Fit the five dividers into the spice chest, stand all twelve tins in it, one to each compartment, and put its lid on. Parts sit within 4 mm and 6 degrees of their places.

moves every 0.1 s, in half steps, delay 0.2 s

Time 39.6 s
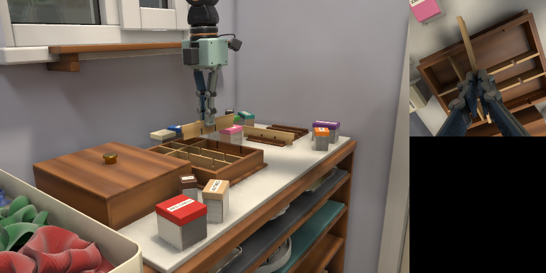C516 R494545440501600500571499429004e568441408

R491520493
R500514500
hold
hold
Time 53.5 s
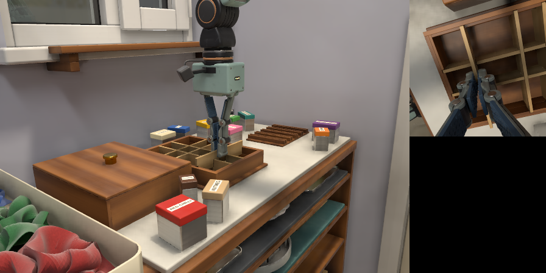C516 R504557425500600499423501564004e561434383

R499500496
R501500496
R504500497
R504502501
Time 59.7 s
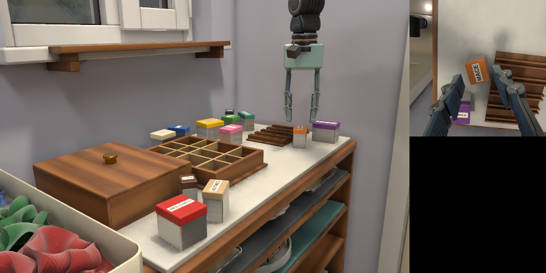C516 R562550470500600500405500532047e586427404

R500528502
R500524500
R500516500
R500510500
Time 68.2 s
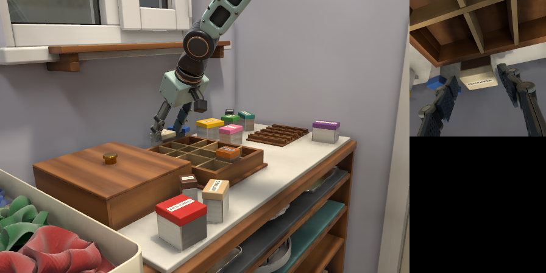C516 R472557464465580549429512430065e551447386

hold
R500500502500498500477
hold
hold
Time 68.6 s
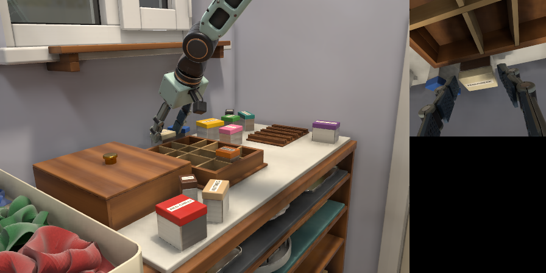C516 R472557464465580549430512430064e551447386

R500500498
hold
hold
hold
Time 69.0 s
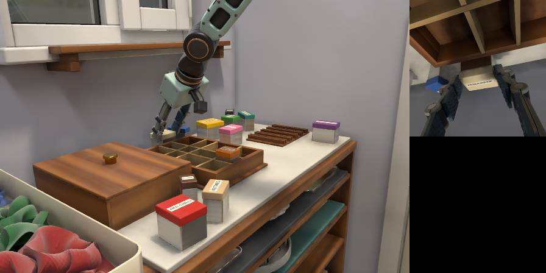C516 R472557465465580548430512429053e551447387

hold
R500486500
R500466498
R501436494
R504418485500496500500
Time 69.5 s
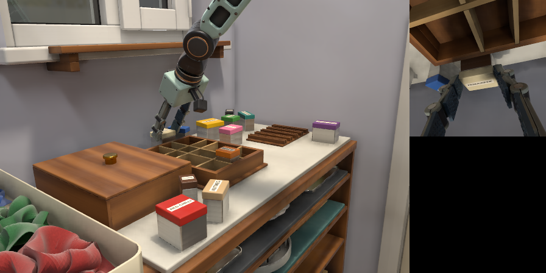C516 R472554464465580548430512429053e552445386

R503430477498470500500
R502456473498444500500
R502472475500430500500e594470601
R500480470500428500500e589492606
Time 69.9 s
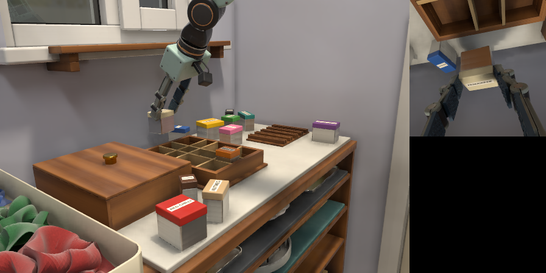C516 R472540460455580539446511416053e566434393

R499490468498426500500e584514615
R501496469498424500500e581536621
R501498467498424500500e570556617
R501498467498426502500
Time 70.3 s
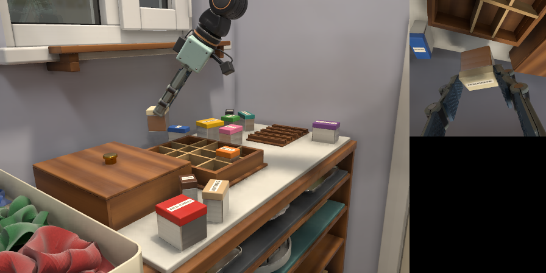C516 R472537453442581511498512401053e583436415

R501500467498426502500
R503502467496430503500
R503504469498440500500
R504508473498452500500
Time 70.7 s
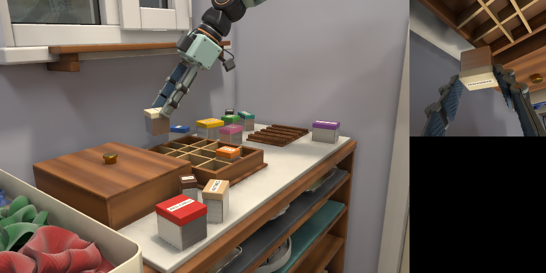C516 R473536446444580478550511414053e590451433

R503510477498468500500
R500512488500484502500
R499508494500492502500
R500504498
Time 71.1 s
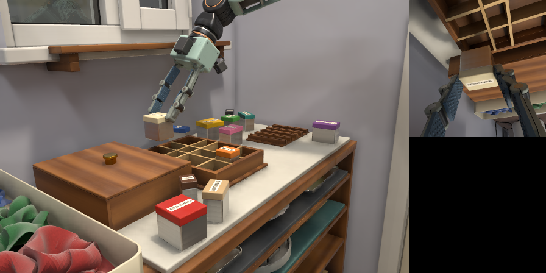C516 R473538441451580465570511429053e588459437

hold
hold
R498510500500502500500
R498520502
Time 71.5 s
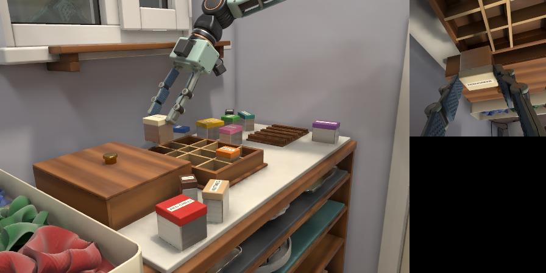C516 R473539441451580464571511430053e587460437

R498526502
R500526500
R500524500
R500522500
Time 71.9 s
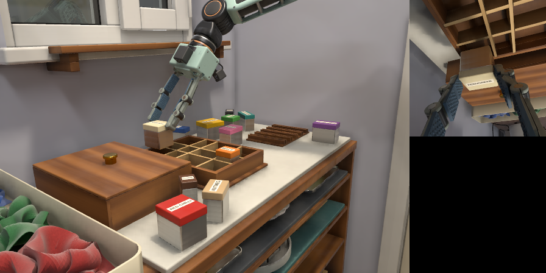C516 R473544441451580464570511430053e587462438

R500526500
R500530500
R500530502
R500526502
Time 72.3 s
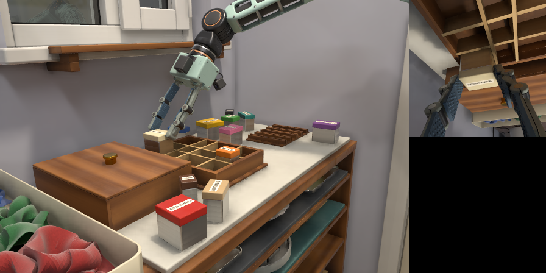C516 R473550441451580464570511430053e586465439

R500516500
R500510500
hold
hold
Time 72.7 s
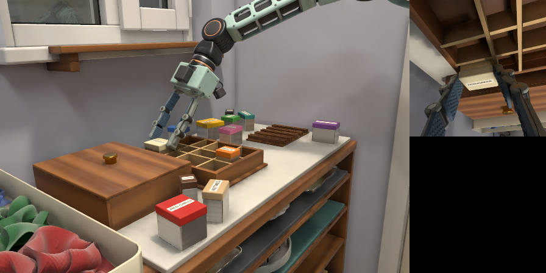C516 R473554442451580464570511430053e585467440

R500500500500500500515
R500500500500500500508
hold
hold
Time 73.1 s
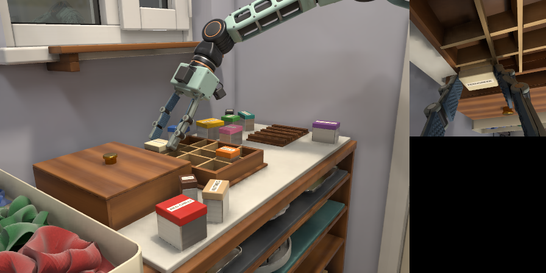C516 R473554442451579464570511430062e585468440

R500498500
R500486500
R505472503
R523460519503500495500
R544458538508500489492
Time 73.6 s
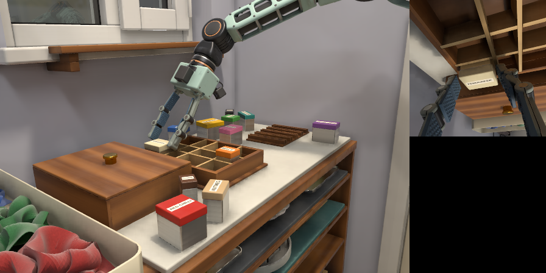C516 R473552442451579464570511430061e586466440

R563466553513498482500
R572480562517498475500
R572492564520500471500
R570498562522500470500
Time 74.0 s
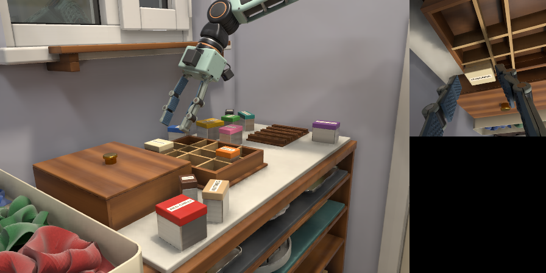C516 R484544451459586470572510431053e589457436

R567500559522498470500
R570502562524498470500
R570502562524498470500
R570504560520498473500
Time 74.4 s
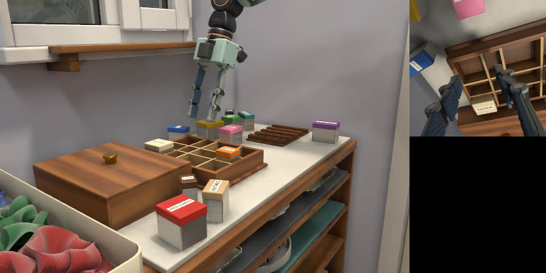C516 R499544464479597484574505432053e587452432

R558512552515500478500
R542518538512500484500
R523522521
R507520507
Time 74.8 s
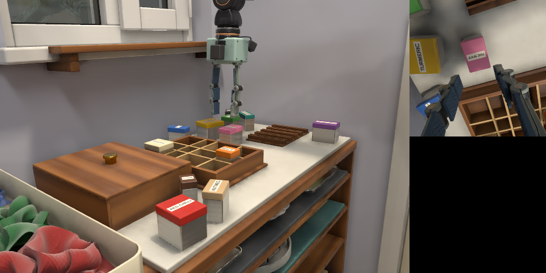C516 R513546476497600497575500433053e585451431

R502514502
hold
hold
hold
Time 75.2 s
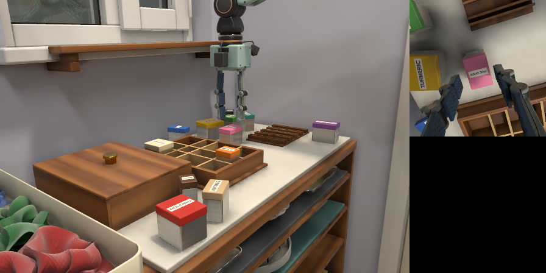C516 R515549477499600499575500434053e585452431

R500508500
R498518498
R498528498e499514508
R500530500e500514510
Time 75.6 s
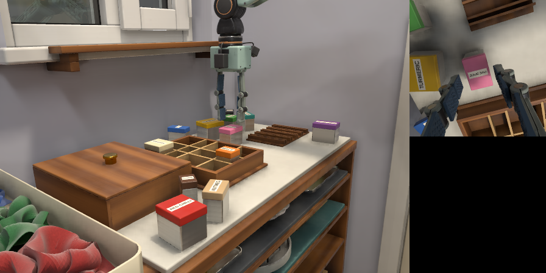C516 R515551477499600499575500433053e585452431

R502524502e499510506
R500518500502500500500e499506504
Re498504502
R500504500
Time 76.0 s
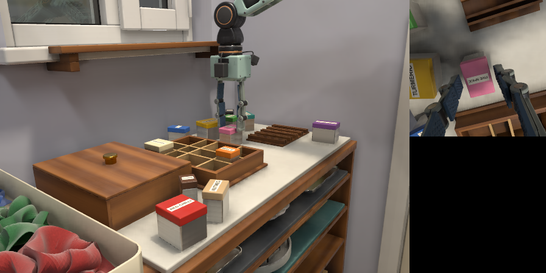C516 R515556477500600499575500434053e585455433

hold
R500500500500500500477
hold
hold
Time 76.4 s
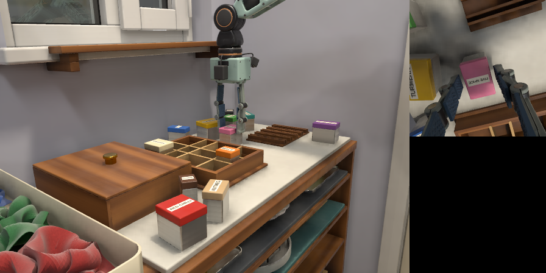C516 R515557477500600500575500434053e585455433

hold
hold
hold
hold
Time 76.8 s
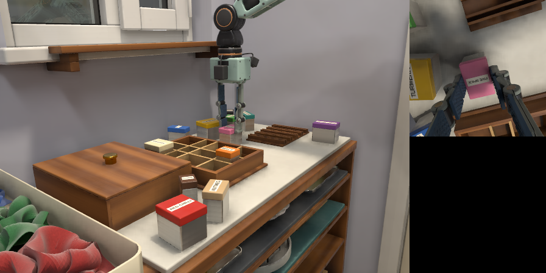C516 R515557477500600500575500434040e585455433

hold
R500486500
R500468498
R500442488
R502422473
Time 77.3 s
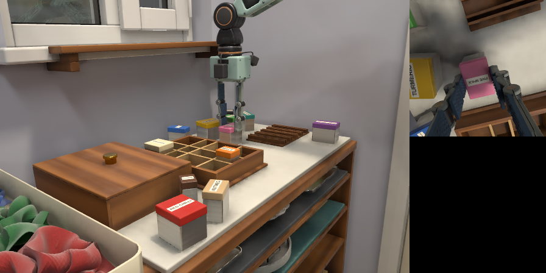C516 R515554477500600500575500434040e585454432

R506422445
R506436418500498498500
R507462400
R506482392498498498500
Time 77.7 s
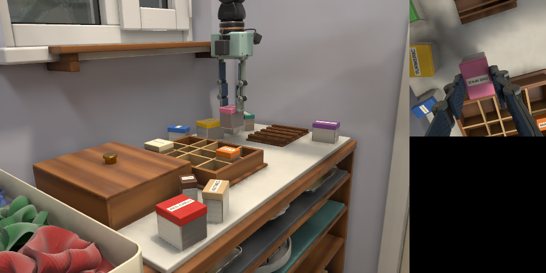C516 R516538466499600500575501434040e589441424

R508496390
R508502394498498500500
R507506410
R505508428
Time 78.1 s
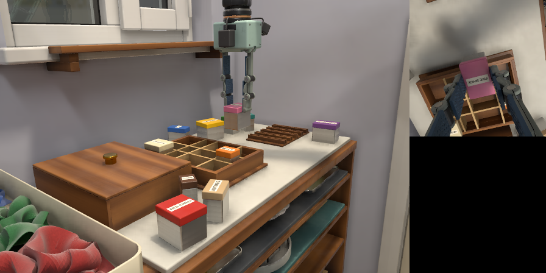C516 R517536442499600500576501435040e593430413

R502512457
R501512478
R501508492
hold
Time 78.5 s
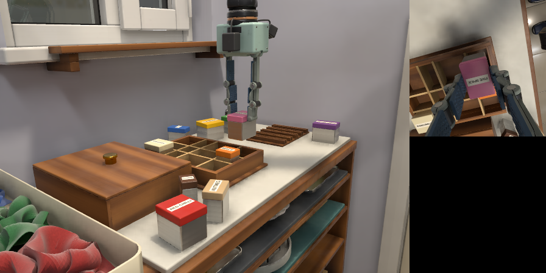C516 R518538431500600500576500435040e593427409

R500500500
hold
R500502500
R500514500500498500500
R498526500
R498530500
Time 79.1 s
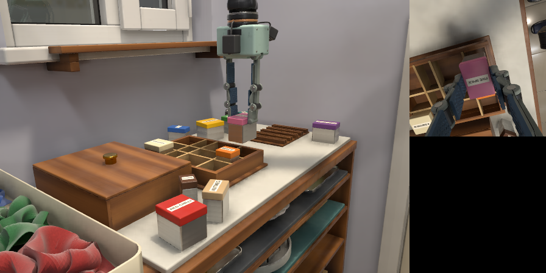C516 R518539431500600500576500435040e592428410

R500528500
R502524500
R500522500
R500526500
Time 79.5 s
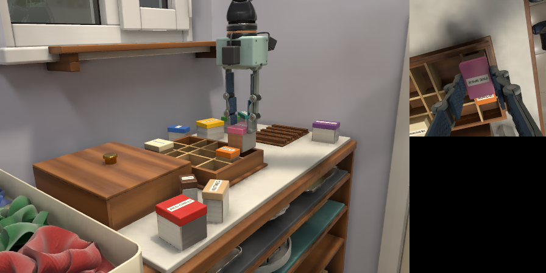C516 R517546431500600499577500436040e590430412

R500530500
R500530500
R500524500
R500516500
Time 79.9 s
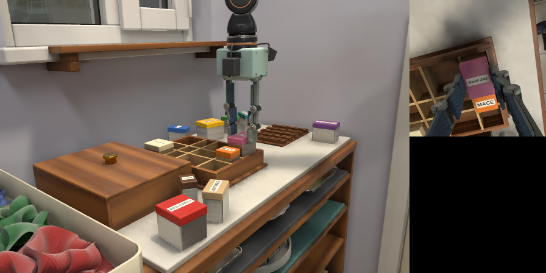C516 R517552431500600499577500436040e588432414

R500508500
R500504500
hold
hold
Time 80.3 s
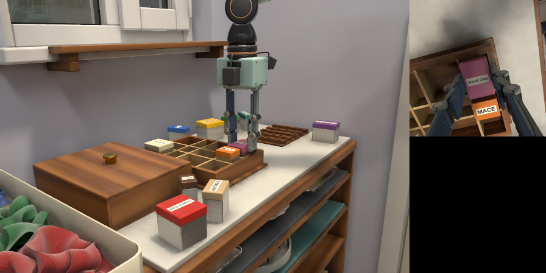C516 R517555431500600500577500436040e587433414

R500502500500500500515
R500502500500500500509
hold
hold
R500492500
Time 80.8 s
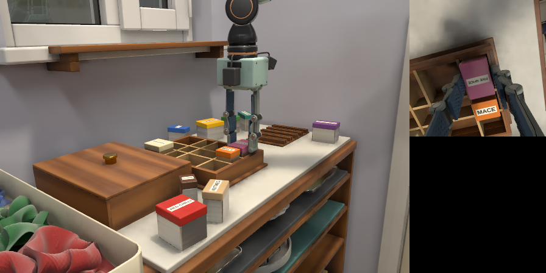C516 R517555431500600500577500436049e587433414

R500476500
R502456514498504502500e522488499
R506436538496512503500e533486503
R510436565493526505505e536492509
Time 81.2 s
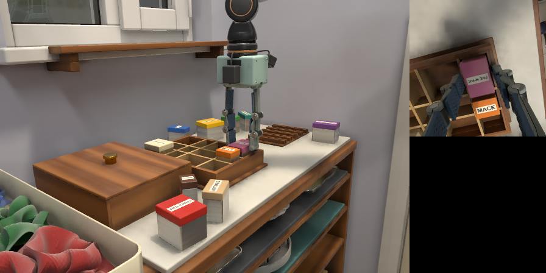C516 R517551431499600500576500436049e590431413

R511454585489542510500e536502521
R513478597488554514500e533512529
R513490599489560518497e533512529
R512496593493564519500e532510526
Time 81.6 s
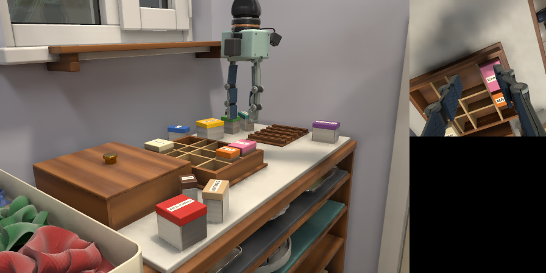C516 R520540447493600495558500419054e597431417

R511498589495564521500e529506520
R509500590497564523500
R511500589499564522500
R512500591501564522500
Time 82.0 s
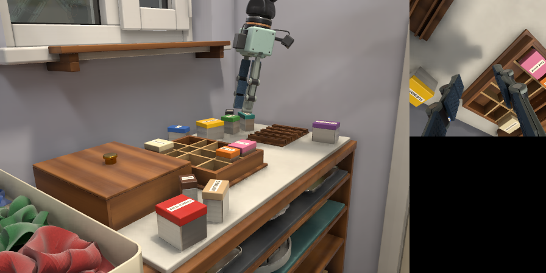C516 R522539467475597496514500401051e604433422

R510502596505564521500
R506508596507562519500
R505516598509558519500
R500524593510548515500
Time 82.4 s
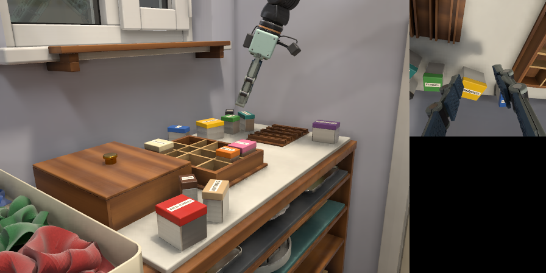C516 R525539488463592513466499406051e606434423

R493534576509534509500
R485534551507518505500
R488530526
R493518509
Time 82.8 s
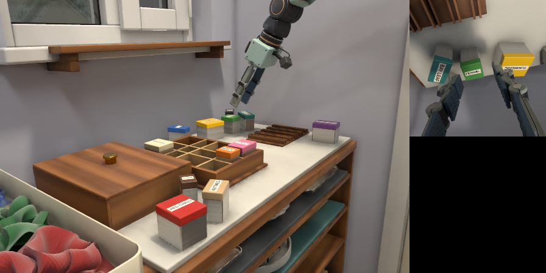C516 R524545506461587530438499421051e600439427

R494508501
R498502500
R500500500
hold
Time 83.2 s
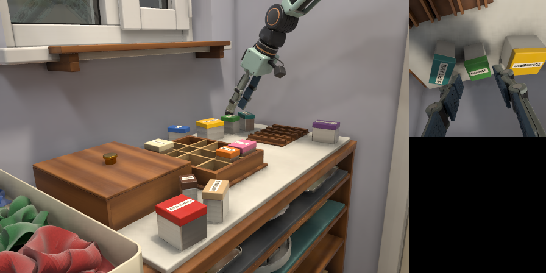C516 R523549508461587531437500422051e598441428

R496508503
R489522508
R484532513
R486532512
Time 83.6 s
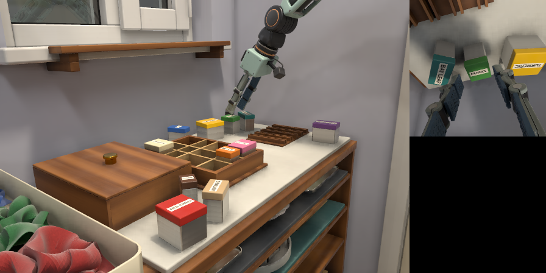C516 R522551509461587531437500422051e597443430

R489524508500500502500
R493516505
R495510505
R496508503
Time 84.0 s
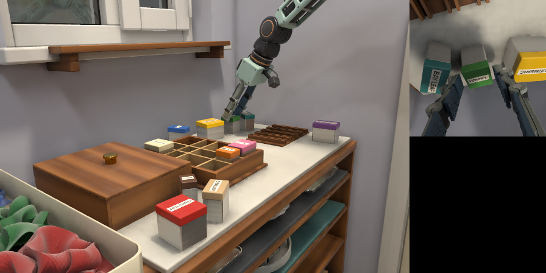C516 R519556511460586531437500422051e595448432

hold
hold
R500498500500502500479
hold
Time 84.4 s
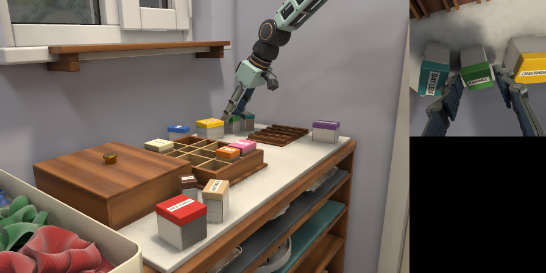C516 R519557512460586531438500422051e595448433

R500500500500500500500
hold
hold
hold
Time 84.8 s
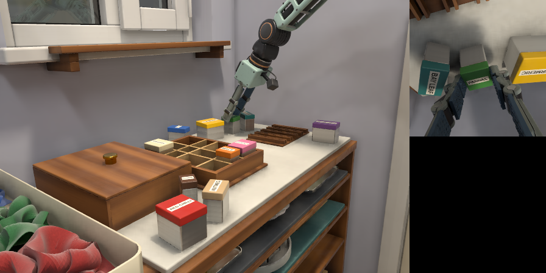C516 R519557512461586532437500422040e595448433

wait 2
R500486500
R500466498
R498436488500498500500
R496418470500494500500
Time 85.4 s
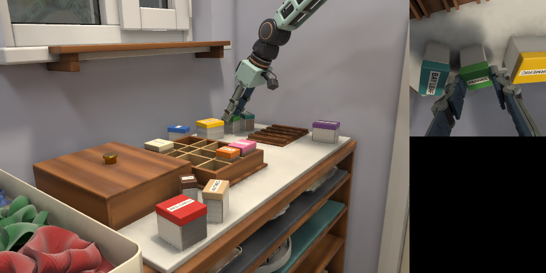C516 R519555512461586532437500422040e595446432

R491424437500480498500
R482442406500466498500
R480468392498456500500
R479486386498448500500
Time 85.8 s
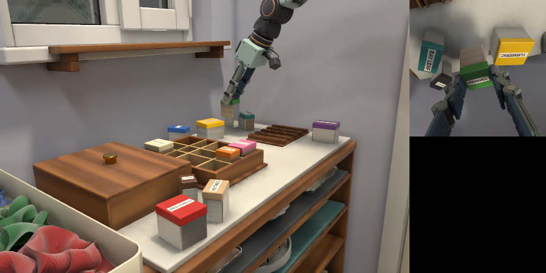C516 R517539502458586528446500416040e601436424

R481496384498444500500
R481500386498440500500
R481502388498438500500
R481502390498438500500
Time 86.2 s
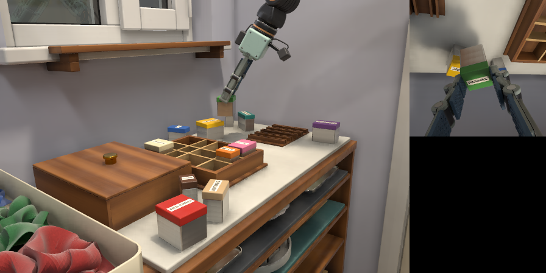C516 R513536477451586510481501402040e609432422

R481502386498438500500
R481502388498438500500
R481502388498438500500e495524523
R481502386498442500500e487524520
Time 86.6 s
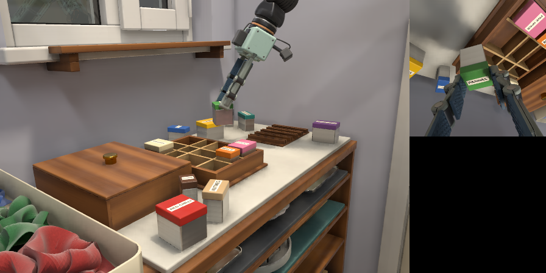C516 R509536453451586487527501404040e612435426

R481502386498448500500e478518513
R482502392500454500500
R485504403500462500500
R488508423498474500500
